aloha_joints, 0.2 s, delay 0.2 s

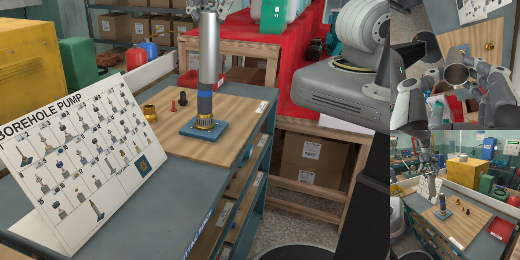R joints -58 -5 -27 115 -25 80 4, 408 199 425, 2 1 -100, 99 10 3, 53, tips 0 -36 175, 30 26 177, 0 40 178, -30 27 177. Torso joints 880. Base. Camera -238 860 546, 65 -60 -47, -68 -73 0
[-1.011, -0.080, -0.465, 2.004, -0.441, 1.399, 0.066, 0.35, 0.000, -0.036, 0.175, 0.030, 0.026, 0.177, 0.000, 0.040, 0.178, -0.030, 0.027, 0.177, 0.880, 0.000, 0.000, 0.000]

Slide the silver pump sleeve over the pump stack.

[-0.960, -0.034, -0.534, 1.854, -0.469, 1.538, -0.489, 0.25, 0.000, -0.015, 0.168, 0.030, 0.020, 0.175, 0.000, 0.021, 0.174, -0.030, 0.018, 0.175, 0.880, 0.000, 0.000, 0.000]
